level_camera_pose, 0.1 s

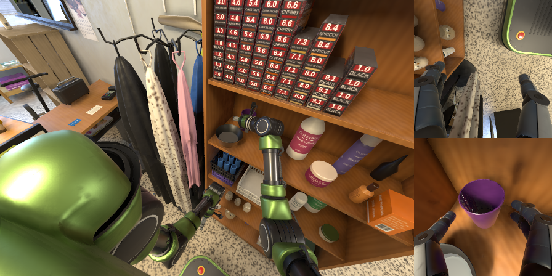R 206 481 610, 23 55 81, 96 0 -27, 100, tips 0 -59 145, 12 58 147, -12 58 147. L 10 995 315, 0 100 0, -58 0 -82, 126, tips 0 75 145, 12 -74 147, -12 -74 147. Camera 1598, 0 71 71, 100 0 0
R551620402523555581596500473100t500500500i500500500m500500500 L502749329500600500442500418126t500500500i500500500m500500500

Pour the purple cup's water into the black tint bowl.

R549618394524554581596500472100t500499500i500501500m500501500
